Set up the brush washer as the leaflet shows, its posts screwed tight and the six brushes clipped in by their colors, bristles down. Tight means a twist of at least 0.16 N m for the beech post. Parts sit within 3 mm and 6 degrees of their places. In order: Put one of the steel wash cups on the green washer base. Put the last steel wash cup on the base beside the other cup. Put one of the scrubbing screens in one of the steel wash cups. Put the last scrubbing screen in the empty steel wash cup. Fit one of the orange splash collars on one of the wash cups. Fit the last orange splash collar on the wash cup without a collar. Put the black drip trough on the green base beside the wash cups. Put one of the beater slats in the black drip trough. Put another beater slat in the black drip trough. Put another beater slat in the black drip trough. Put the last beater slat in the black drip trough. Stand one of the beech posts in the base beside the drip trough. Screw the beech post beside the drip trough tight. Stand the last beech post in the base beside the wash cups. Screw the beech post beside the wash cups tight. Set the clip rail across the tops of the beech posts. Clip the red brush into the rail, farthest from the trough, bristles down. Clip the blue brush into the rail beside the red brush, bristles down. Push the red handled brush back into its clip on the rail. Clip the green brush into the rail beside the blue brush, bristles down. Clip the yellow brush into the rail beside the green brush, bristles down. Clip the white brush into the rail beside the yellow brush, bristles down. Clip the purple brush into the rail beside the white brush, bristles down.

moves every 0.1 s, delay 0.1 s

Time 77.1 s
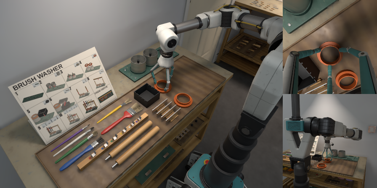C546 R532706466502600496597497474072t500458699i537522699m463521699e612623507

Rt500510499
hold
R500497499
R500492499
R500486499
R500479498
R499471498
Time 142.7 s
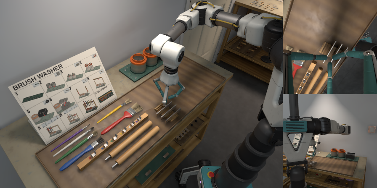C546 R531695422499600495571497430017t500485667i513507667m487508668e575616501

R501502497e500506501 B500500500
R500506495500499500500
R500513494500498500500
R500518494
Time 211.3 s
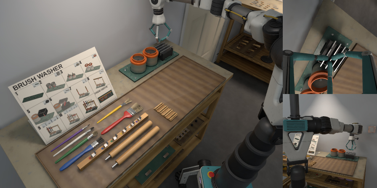C546 R531692550512598488571483431010t500488668i510506668m490506667e602611514

R502476497
R504460495
R504450491500499500500
R501453481500494501500
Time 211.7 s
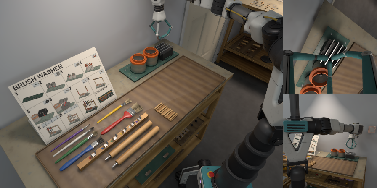C546 R531685549512599488571483431010t500488668i510506668m490506667e604610514

R496462472500488501500
R492475462499482502500
R490485455499478502500
R490491450499476502500
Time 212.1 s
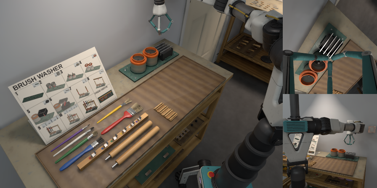C546 R530673541512599489579484441010t500488667i510506668m490506667e607607516

R491493449499475502500
R490494447499474502500
R490495446499474503500
R489495448499474503500
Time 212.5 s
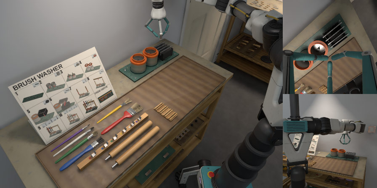C546 R527672525512599493593486466010t500488667i510506668m490506667e609606516

R490494450498475503500
R490494451498475502500
R490495450498475502500
R490496449499475502500
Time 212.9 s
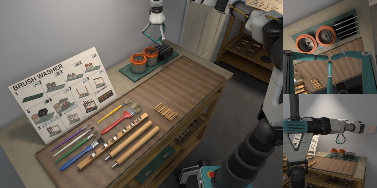C546 R524670509511599495599488493010t500488667i510506668m490506667e607607516

R490496448499475503500
R490496448499475503500
R490495448499474503500
R490494447499474503500
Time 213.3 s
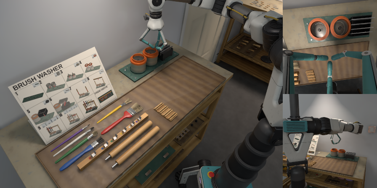C546 R521670493510600497597491521010t500488668i510506668m490506667e603609514

R490494447499474502500
R490494448499475502500e479504493
R490495449499475502500
R490495449499475503500
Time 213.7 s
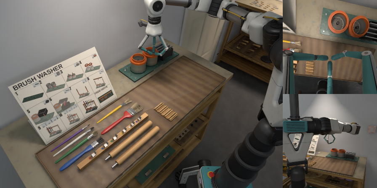C546 R518668477508600499588494548010t500488667i510506668m490506667e596611512

R490496449499475503500
R489499449499475502500
R488503448499475501500
R487506446500474501500
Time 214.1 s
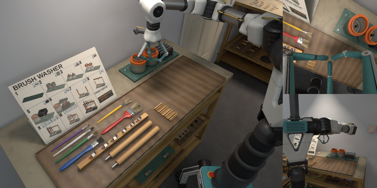C546 R515668461505600500571496570010t500488667i510506668m490506667e588613509

R487507444500474501500
R488508444500474501500
R488509445500475500500
R488510445500475500500
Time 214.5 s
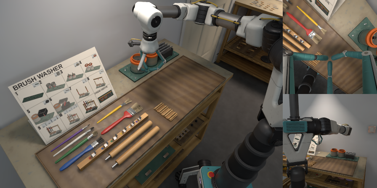C546 R511670444504600501548497588010t500488667i510506668m490506667e577616502

R488510444500475500500
R488509444500474500500
R487509445499474500500
R487509446499474500500
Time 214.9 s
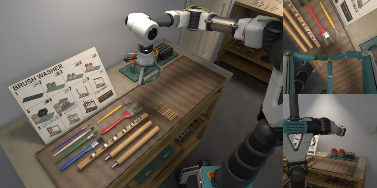C546 R507674427505600503522496598010t500488667i510506668m490506667e565619492

R487510446499475501500
R488511445500475501500
R489511443500475501500
R489510442500474501500
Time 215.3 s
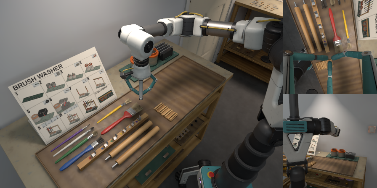C546 R502678411504600503494497600010t500488667i510506668m490506667e555622481

R489509443500474501500
R488508444500474501500
R487508446500475500500
R487510446500475500500
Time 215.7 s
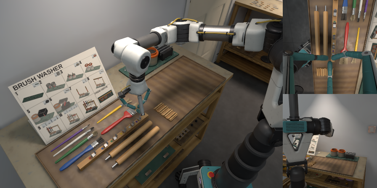C546 R498681394502600504465497594010t500488667i510506668m490506667e546623467

R487511447500475500500
R488512446500475501500
R489510448499477501500
R492506461499483501500
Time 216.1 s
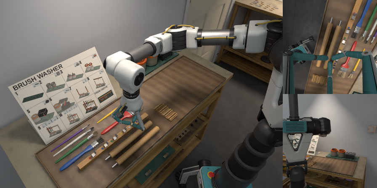C546 R494685377502600505441497581010t500488667i510506668m490506667e540623452

hold
hold
hold
hold
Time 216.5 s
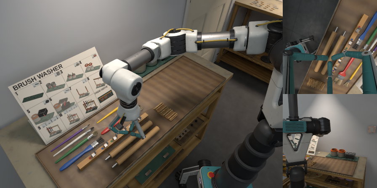C546 R492686370501600505432497573010t500488667i510506668m490506667e537623444

hold
hold
hold
R501500500
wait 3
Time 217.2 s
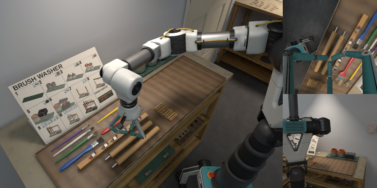C546 R492686370501600504432497573010t500488667i510506668m490506667e537623444

hold
R499501491501497500500
R497503485501493500500
R497503484
R498501489
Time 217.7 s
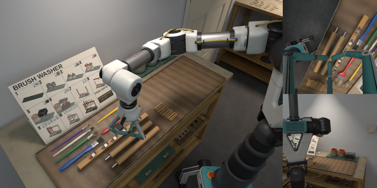C546 R491687369501600505430497572010t500488667i510506668m490506667e537623442

hold
hold
hold
Rt500500501m499500501
Rt500490511i508505510m492505511
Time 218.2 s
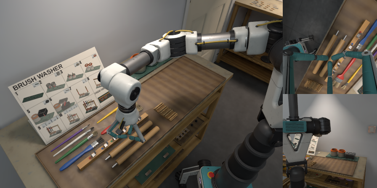C546 R490687366500600505428497569010t500488668i510506668m490506667e536622440

Rt500464527i530517527m470517527
Rt500436530i556532531m445532531
Rt500436518i561535518m439535518
hold
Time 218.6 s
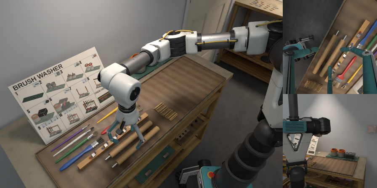C546 R491687366500600505428497569114t500435700i554531700m446531700e536622440

Rt500481499i518511498m481511498
Rt500492499
hold
Rt500503499i497498500m503498500
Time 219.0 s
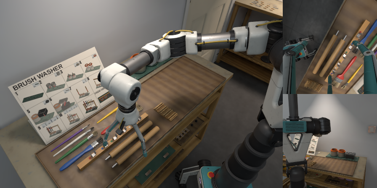C546 R491687366500600505428497569175t500404700i583548699m416548699e536622440

Rt500509500i491495500m509495500
Rt500512500i489494500m511494500
R502500499t500513500i489494500m510494500
R502501499t500512500i489494500m511494500
R503502499t500512500i490494500m511494500
